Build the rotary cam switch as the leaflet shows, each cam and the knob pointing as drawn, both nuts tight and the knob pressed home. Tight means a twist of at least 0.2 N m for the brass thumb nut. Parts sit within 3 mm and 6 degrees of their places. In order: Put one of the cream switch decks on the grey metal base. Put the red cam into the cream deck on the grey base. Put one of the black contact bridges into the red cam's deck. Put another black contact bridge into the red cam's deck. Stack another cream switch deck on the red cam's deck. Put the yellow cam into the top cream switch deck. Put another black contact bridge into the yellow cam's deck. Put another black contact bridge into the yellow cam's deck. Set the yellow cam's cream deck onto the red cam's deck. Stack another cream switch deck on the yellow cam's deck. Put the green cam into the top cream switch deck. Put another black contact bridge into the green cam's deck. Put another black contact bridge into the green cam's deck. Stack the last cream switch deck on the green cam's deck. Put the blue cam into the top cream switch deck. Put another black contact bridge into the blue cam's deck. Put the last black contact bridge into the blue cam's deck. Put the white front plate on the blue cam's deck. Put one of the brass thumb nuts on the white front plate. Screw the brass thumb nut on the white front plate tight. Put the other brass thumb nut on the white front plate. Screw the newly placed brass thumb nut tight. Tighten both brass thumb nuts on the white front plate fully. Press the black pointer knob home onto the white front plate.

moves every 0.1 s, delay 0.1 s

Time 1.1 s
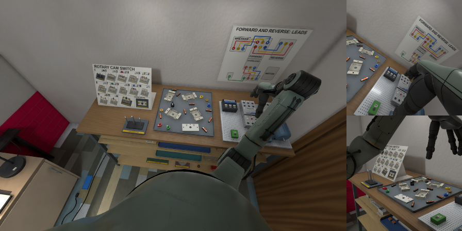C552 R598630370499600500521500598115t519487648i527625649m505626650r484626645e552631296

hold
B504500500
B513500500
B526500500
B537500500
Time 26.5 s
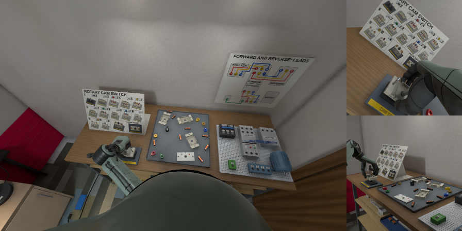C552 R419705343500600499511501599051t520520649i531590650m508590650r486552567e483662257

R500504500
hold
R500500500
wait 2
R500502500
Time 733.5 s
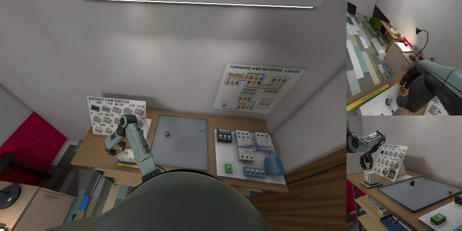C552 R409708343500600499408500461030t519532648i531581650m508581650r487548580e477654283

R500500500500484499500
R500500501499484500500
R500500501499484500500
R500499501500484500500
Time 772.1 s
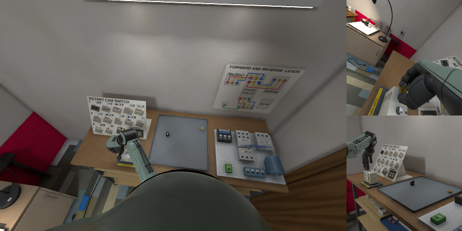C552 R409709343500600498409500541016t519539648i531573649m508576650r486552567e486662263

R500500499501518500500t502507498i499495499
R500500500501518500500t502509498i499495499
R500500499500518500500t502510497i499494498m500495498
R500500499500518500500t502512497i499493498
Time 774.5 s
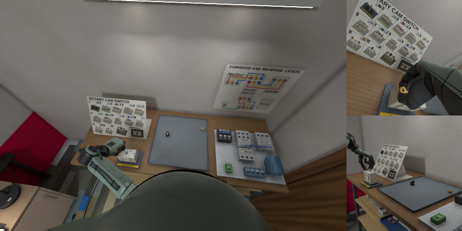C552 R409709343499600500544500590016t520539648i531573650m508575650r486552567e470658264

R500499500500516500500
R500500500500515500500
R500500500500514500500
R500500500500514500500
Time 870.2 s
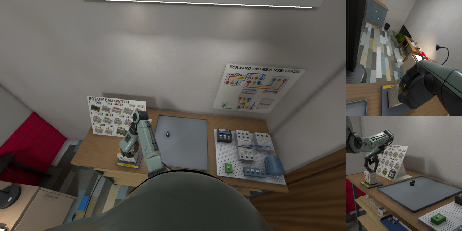C552 R432708340501600499427500432012t519540648i530571649m508571649r487551568e482655285

R500501499500510499500
R500501500500511499500
R500501500501511500500
R500501499501511500500
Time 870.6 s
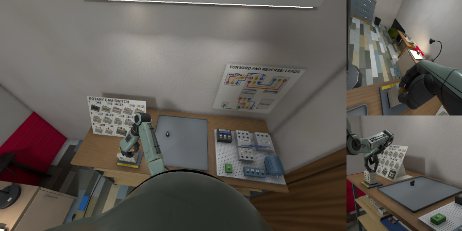C552 R432708340501600499417500444012t518540648i530571649m508571649r487551568e484656281

R500501499500511500500
R500501500500512500500
R500501500500512500500
R501501499500512501500
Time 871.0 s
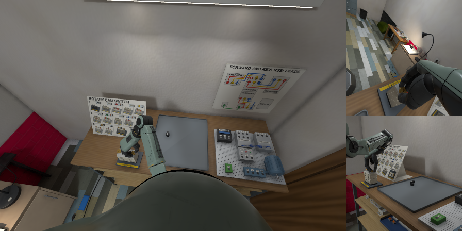C552 R432708340501600499408501461012t518540648i530571649m508571649r487551568e487659275

R501501499500513500500
R500501499500513500500
R500501499500513500500
R500501499500514500500
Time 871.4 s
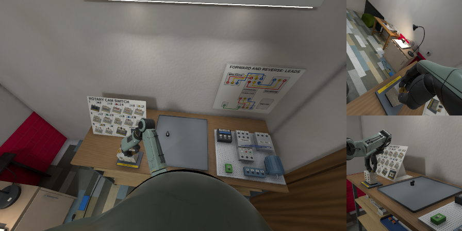C552 R432708340500600498403500477012t518540648i530571649m508572650r487551568e488660271

R500501499501514500500
R500501499501513500500
R500501499500514500500
R500501499500514500500
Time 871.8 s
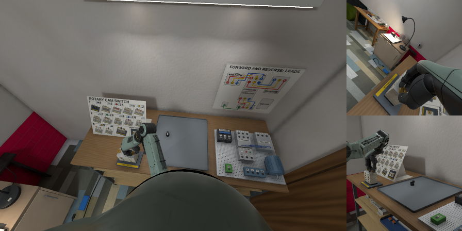C552 R432708340500600499400500498012t518540648i530571649m508572650r487551568e490662265

R500501499500514500500t503512497i499493498
R500501499500515500500
R500501499500515500500
R500501499500515500500
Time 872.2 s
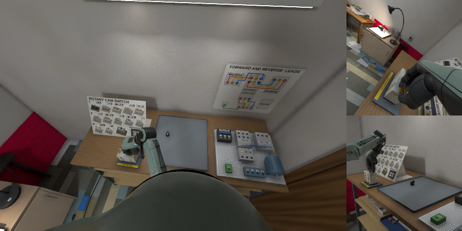C552 R432708340500600498402500520012t518540648i531570649m508572650r487551568e492663259

R500501499500515499500
R500501499500515499500
R500501499501516500500
R500502498501516500500
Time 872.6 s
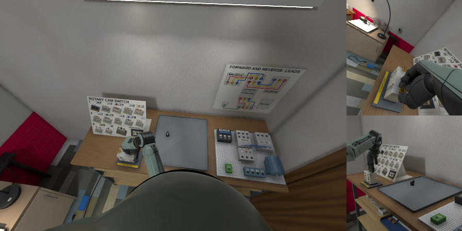C552 R432708340500600498409501542012t519540648i531571650m508572650r487551568e494664253

R500501499500515500500
R500501499500515500500
R500502499500516500500
R499501499500516500500
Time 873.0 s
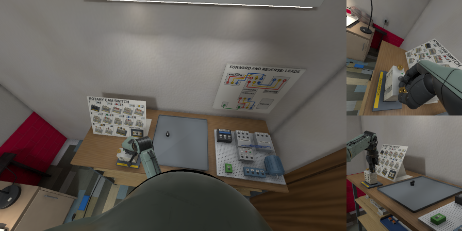C552 R432708340499600499422500562012t518540648i531571650m508572650r487551568e496664248

R500501499500516500500t504513496
R500501499500516500500
R499501499500515499500
R499501499500515499500
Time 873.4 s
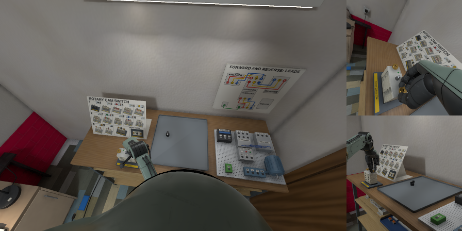C552 R432708340499600499440500580012t519540648i531571650m508572650r487551568e497664245

R499501499500516500500
R499501499500516500500
R499501498500516500500
R499501498500516500500
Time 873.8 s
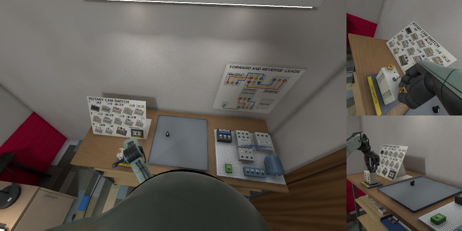C552 R432708340499600499460500592012t519540648i531571650m508572650r487551568e497664244

R499501499500515500500
R499501499500515499500
R499501499499515499500
R499501499499515500500
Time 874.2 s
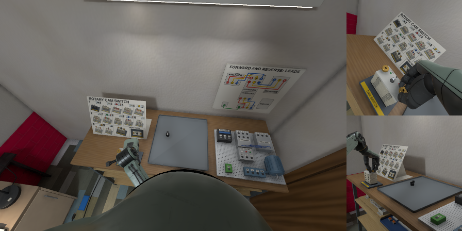C552 R432708340499600500483499599012t520541648i531571650m508572650r487551568e496664245

R499501499500516500500
R499501499500515500500
R499501499499515500500t502512497i498492497
R498501499499515499500
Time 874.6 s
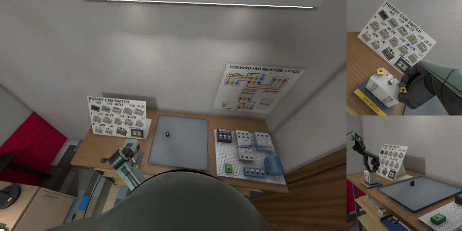C552 R432708340498600501506499600012t520541648i531571650m508572650r487551568e494664247

R498501499499514499500
R499501499499514500500
R499501499500514500500
R499501499500514499500
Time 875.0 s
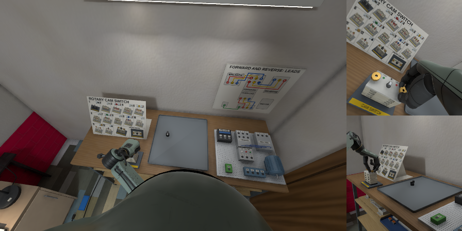C552 R432708340498600501531500595012t519541648i531571650m508572650r487551568e489664252

R499501499499514500500
R499501499499514500500
R499501500499513499500
R499501500499513499500
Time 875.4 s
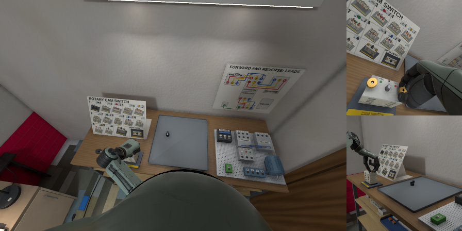C552 R432708340498600501548500588012t520541648i531571650m508572650r487551568e485663254

R499501499500513500500
R499501499500512500500
R499501500499512500500
R499501500499512500500
